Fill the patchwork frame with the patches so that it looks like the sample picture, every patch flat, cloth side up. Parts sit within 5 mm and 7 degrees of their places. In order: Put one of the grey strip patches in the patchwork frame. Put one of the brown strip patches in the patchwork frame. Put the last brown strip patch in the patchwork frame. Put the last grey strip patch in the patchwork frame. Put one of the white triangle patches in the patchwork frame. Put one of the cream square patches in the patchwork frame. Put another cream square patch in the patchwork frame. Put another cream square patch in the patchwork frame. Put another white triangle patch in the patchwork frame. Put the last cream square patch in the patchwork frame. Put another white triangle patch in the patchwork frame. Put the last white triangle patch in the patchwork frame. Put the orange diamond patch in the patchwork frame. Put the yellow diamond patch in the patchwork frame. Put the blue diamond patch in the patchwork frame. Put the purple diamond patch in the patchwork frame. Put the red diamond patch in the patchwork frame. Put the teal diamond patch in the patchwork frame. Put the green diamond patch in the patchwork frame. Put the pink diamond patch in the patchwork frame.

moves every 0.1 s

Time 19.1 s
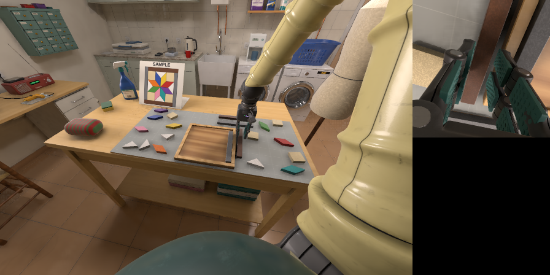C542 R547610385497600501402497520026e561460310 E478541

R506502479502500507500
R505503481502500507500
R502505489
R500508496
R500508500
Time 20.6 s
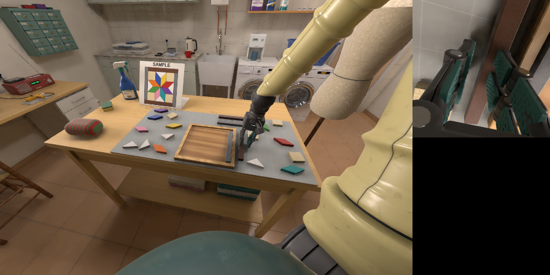C542 R550614375490599503403489520026e574459306 E478541

R501501494e500499497
R501501493e501499497
R502500493e501499497
Re500499499
hold
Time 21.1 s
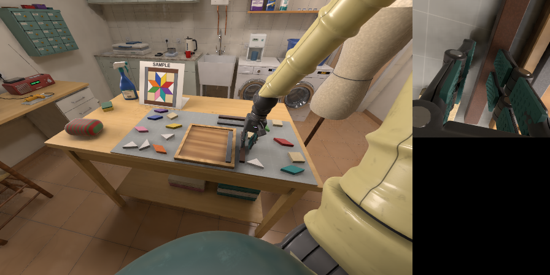C542 R551614373490599503403489520026e575459304 E478541

R499495500
R499490501
R497490509499500497500
R495494518499500494500
R493497522498500493500
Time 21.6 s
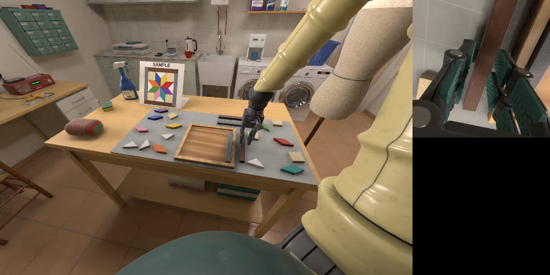C542 R550611378495600502402495520026e569458304 E478541

R494497520498500493500
R497497511
R498499504
R500500500501500500500
hold
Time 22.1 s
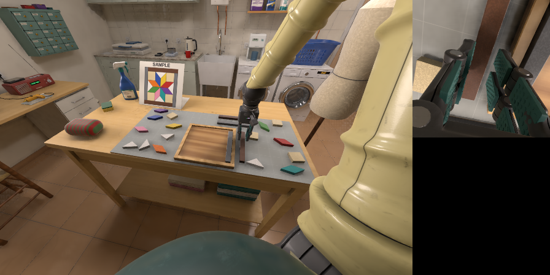C542 R548610382500600501402500520026e560458308 E478541

hold
hold
hold
R501507500
R501513500
R501513501
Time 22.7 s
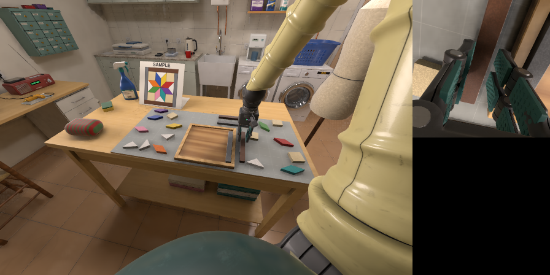C542 R549613382500600501402500520026e560459310 E478541

R501508501
R500503499
hold
hold
R500500500500499500493
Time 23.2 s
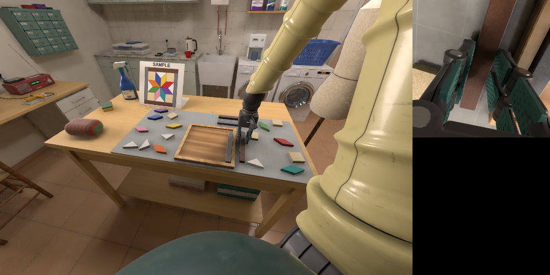C542 R549615382500600501402500520026e559460312 E478541

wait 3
R499499500500500500495
hold
hold
R500500500
hold
R500498500
